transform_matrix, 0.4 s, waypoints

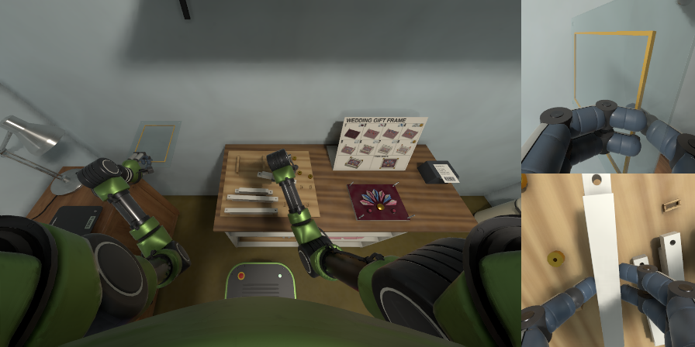R 569 -83 908, 0 1 -100, -97 25 1, 17, tips 0 -17 144, 12 16 146, -12 16 146. L 578 485 1061, 93 1 -38, -38 0 -93, 0, tips 0 24 145, 12 19 116, -12 19 116. Base. Head 0 57. Camera 119 1 1654, 53 0 -85, 0 -100 0
right matrix: -0.246 -0.969 -0.004 0.569 -0.969 0.246 0.006 -0.083 -0.005 0.005 -1.000 0.908; gripper: 0.017; thumb: 0.000 -0.017 0.144; index: 0.012 0.016 0.146; middle: -0.012 0.016 0.146
left matrix: 0.004 -0.375 0.927 0.578 -1.000 0.003 0.006 0.485 -0.005 -0.927 -0.375 1.061; gripper: 0.000; thumb: 0.000 0.024 0.145; index: 0.012 0.019 0.116; middle: -0.012 0.019 0.116
base: 0.000 0.000 0.000
head: -0.002 1.001

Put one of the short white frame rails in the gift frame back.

right matrix: -0.530 -0.848 -0.013 0.547 -0.848 0.530 0.003 -0.220 0.005 0.013 -1.000 0.908; gripper: 0.002; thumb: 0.000 -0.005 0.140; index: 0.012 0.005 0.142; middle: -0.012 0.005 0.142
left matrix: 0.005 -0.372 0.928 0.577 -1.000 0.003 0.006 0.485 -0.005 -0.928 -0.372 1.061; gripper: 0.001; thumb: 0.000 -0.001 0.134; index: 0.012 0.024 0.114; middle: -0.012 0.024 0.114
